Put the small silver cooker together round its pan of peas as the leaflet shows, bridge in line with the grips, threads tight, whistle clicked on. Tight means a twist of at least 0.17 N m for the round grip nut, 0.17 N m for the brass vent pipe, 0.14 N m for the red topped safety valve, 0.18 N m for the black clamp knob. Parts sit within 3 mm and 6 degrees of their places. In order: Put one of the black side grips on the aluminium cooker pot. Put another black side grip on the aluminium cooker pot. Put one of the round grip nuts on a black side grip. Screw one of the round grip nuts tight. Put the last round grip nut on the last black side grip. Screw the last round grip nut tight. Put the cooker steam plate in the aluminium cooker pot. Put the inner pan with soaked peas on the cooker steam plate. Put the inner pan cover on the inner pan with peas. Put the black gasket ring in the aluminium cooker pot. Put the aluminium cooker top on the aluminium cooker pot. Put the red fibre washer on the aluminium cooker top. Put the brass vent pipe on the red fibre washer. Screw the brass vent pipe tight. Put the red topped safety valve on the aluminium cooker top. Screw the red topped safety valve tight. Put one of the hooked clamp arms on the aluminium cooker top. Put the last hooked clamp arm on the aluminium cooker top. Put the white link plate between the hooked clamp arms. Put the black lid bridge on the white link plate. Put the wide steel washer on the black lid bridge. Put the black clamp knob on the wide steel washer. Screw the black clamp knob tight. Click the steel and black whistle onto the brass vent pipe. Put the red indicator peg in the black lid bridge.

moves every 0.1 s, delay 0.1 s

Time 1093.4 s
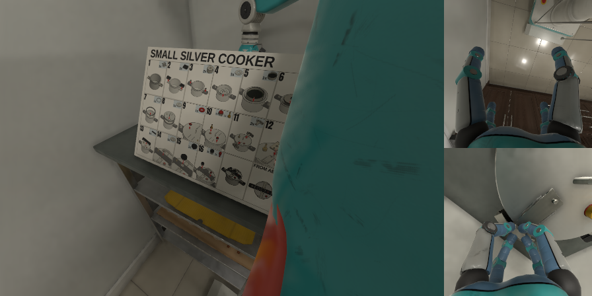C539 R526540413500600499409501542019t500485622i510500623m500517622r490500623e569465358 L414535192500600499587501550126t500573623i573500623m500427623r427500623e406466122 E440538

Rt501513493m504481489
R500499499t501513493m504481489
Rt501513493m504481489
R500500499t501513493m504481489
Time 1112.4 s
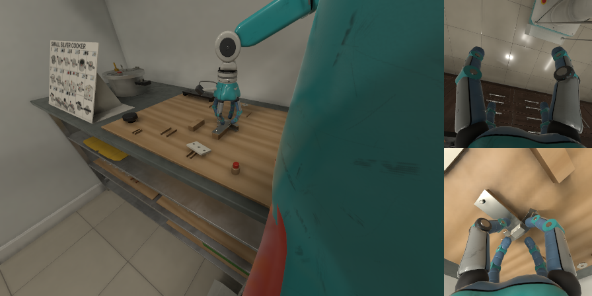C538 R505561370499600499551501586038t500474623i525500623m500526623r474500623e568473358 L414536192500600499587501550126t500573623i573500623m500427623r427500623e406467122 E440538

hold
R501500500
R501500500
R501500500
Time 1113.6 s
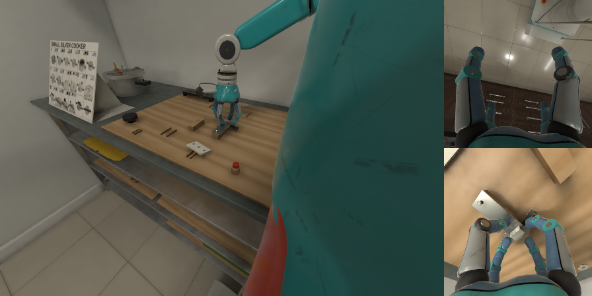C538 R505563371499600500551501586038t500474623i525500623m500526623r474500623e567474358 L414536192500600499587501550126t500573623i573500623m500427623r427500623e406467122 E440538

hold
hold
hold
hold
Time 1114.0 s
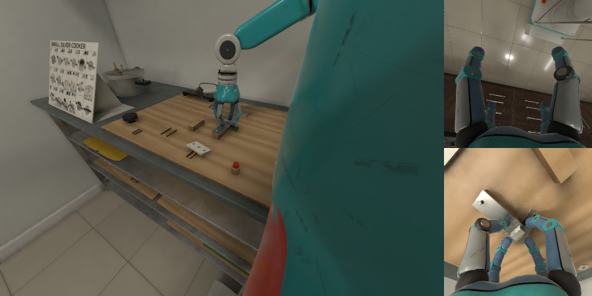C538 R505563371499600500551501586038t500474623i526500623m500526623r474500623e567474358 L414536192500600499587501550126t500573623i573500623m500427623r427500623e406467122 E440538

R501498499
R501497499
R502497499
hold
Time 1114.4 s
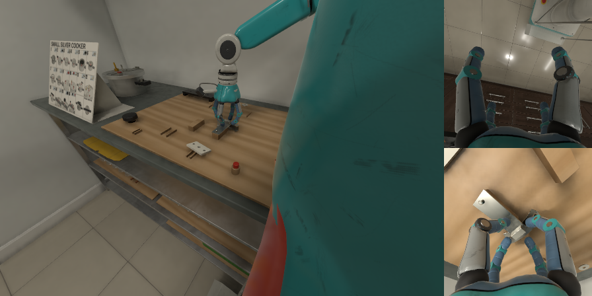C538 R505563370499600499551501586038t500474623i526500623m500526623r474500623e568474358 L414536192500600499587501550126t500573623i573500623m500427623r427500623e406467122 E440538

hold
hold
hold
Rt500505500i495500500m500495500r505500500
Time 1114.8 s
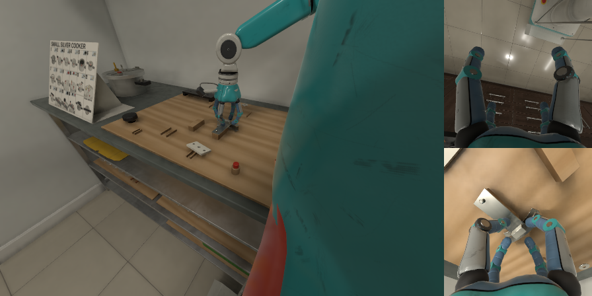C538 R506562370499600499551501586038t500474623i526500623m500526623r474500623e568473358 L414536192500600499587501550126t500573623i573500623m500427623r427500623e406467122 E440538

hold
Rt500505500i495500500
Rt500505500i495500500m500495500r505500500
Rt500505500i495500500m500495500r505500500
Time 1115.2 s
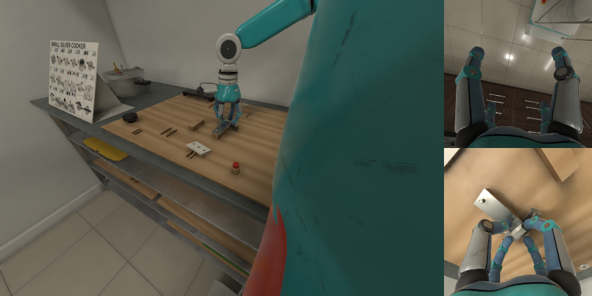C538 R506562370499600499551501586030t500479623i522500623m500522623r478500623e568473358 L414536192500600499587501550126t500573623i573500623m500427623r427500623e406467122 E440538

Rt500505500i495500500m500495500r505500500
Rt500505500i495500500m500495500r505500500
Rt500505500i499500500m500495500r505500500
Rt500505500m500495500r500500499
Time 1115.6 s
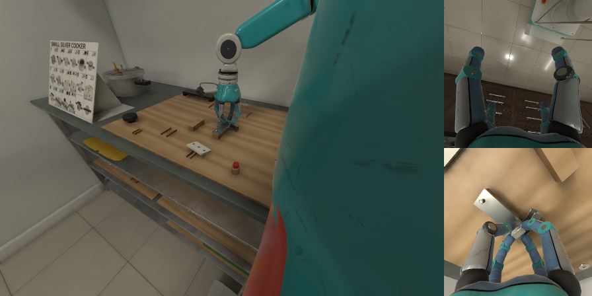C538 R506562370499600499551501586019t500485623i518500624m500517623r482500623e568473358 L414536192500600499587501550126t500573623i573500623m500427623r427500623e406467122 E440538

R501499500t500505500m500495500r500500499
Rt500505500m500495500
Rt500501500i497500499m500498499r502500499
Rt500505497i490500496m500491495r510500496
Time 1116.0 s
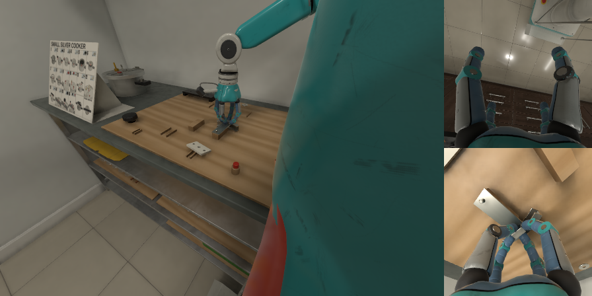C538 R506562370499600499551501586009t500490624i518500624m500512624r482500623e568473358 L414536192500600499587501550126t500573623i573500623m500427623r427500623e406467122 E440538

Rt500510493i482500491m500484490r517500492
Rt500513491i479500488m500480487r520500489
Rm500481488
Rt500512493i480500489
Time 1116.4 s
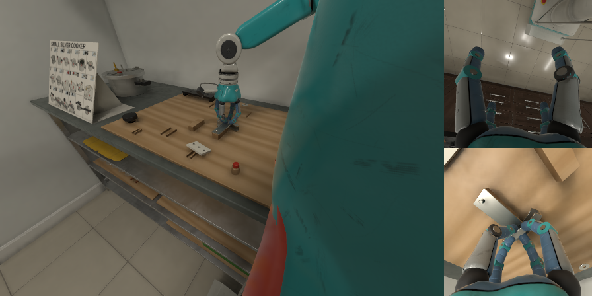C538 R506563370499600499551501586007t500491622i516500623m500511623r484500623e568473358 L414536192500600499587501550126t500573623i573500623m500427623r427500623e406467122 E440538

Rm500482489r519500490
hold
hold
hold
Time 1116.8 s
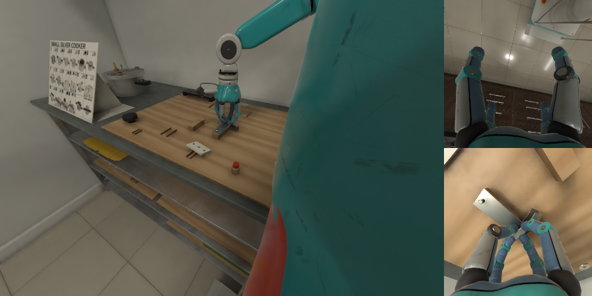C538 R506563370499600499551501586007t500491622i516500623m500511623r484500622e568473358 L414536192500600499587501550126t500573623i573500623m500427623r427500623e406467122 E440538

hold
hold
hold
hold
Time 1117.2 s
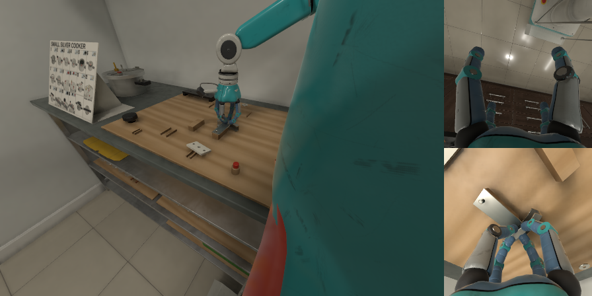C538 R506563370499600499551501586007t500491622i516500623m500511623r484500622e568473358 L414536192500600499587501550126t500573623i573500623m500427623r427500623e406467122 E440538

hold
hold
hold
R501496500
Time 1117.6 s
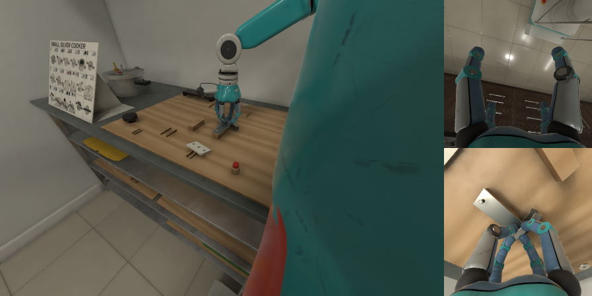C538 R506563370499600499551501586007t500491622i516500623m500511623r484500622e568473358 L414536192500600499587501550126t500573623i573500623m500427623r427500623e406467122 E440538

R501495500
R500494499
R500494499
R501493500
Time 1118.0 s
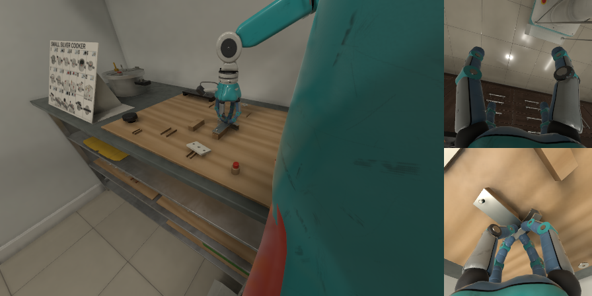C538 R506562370499600499551501586007t500491622i516500623m500511623r484500622e568473358 L414536192500600499587501550126t500573623i573500623m500427623r427500623e406467122 E440538

R501492500500499500500
R501492500
R500492500
R500492499
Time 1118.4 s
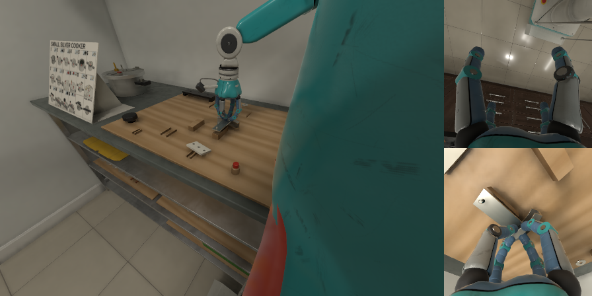C538 R506559370499600499550501586007t500491622i516500623m500511623r484500622e569471358 L414536192500600499587501550126t500573623i573500623m500427623r427500623e406467122 E440538

R501492499
R501492500
R500493500
R500493499
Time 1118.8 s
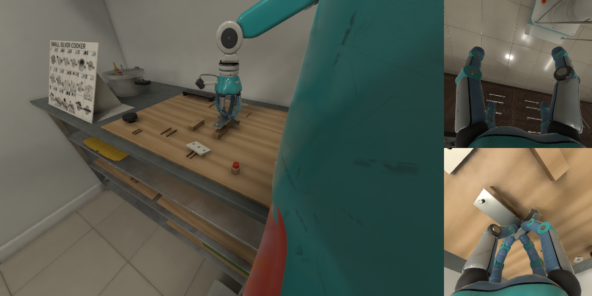C538 R506556370499600499550501586007t500491622i516500623m500511623r484500622e569469358 L414536192500600499587501550126t500573623i573500623m500427623r427500623e406467122 E440538

R500492499
R501492500
R501493500
hold
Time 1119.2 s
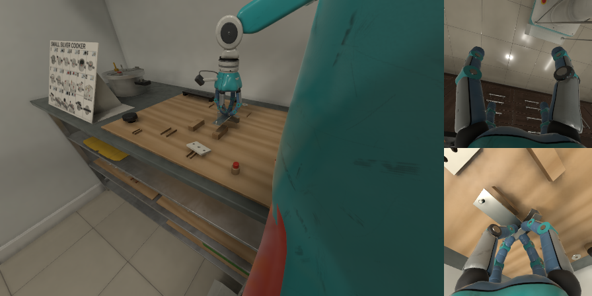C538 R506554370499600500550501586007t500491622i516500623m500511623r484500622e570468357 L414536192500600499587501550126t500573623i573500623m500427623r427500623e406467122 E440538

hold
hold
hold
hold
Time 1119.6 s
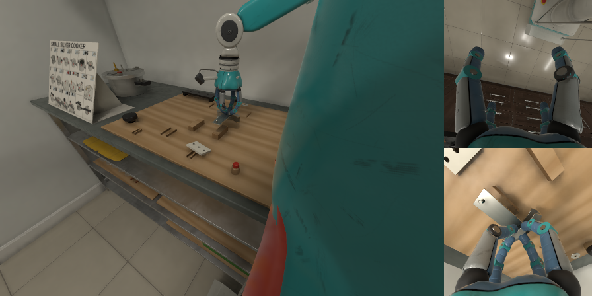C538 R506553370499600499550501586007t500491622i516500623m500511623r484500622e570468357 L414536192500600499587501550126t500573623i573500623m500427623r427500623e406467122 E440538

R500497500500498500500
R501496500500496500500
R501494501500494500500
R501493501500492500500
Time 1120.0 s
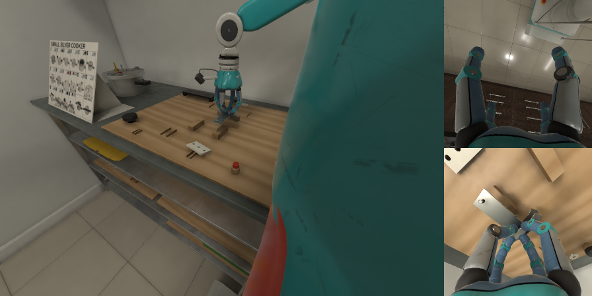C538 R506553370499600499548501588007t500491622i516500623m500511623r484500622e570467357 L414536192500600499587501550126t500573623i573500623m500427623r427500623e406467122 E440538

R501492501501489500500
R502491501500487500500
R502489501500485500500
R502489501500483500500
